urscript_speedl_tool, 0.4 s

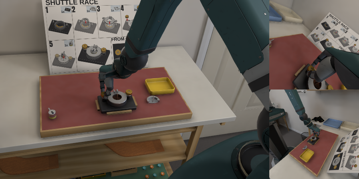R -46 611 751, -11 99 -4, -43 0 90, 9, tips 17 28 124, 16 59 125, 7 44 65. Base. Camera 689, 6 62 79, 100 -9 0

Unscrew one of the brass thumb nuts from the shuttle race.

speedl(in_tool([0.004, 0.000, 0.002, 0.02, -0.37, -0.53]), a=5)
rq_move(255)
set_thumb([-0.002, 0.003, -0.001])
set_index([0.000, 0.000, 0.000])
set_middle([0.000, 0.003, -0.001])
set_base([0.000, 0.000, 0.000])
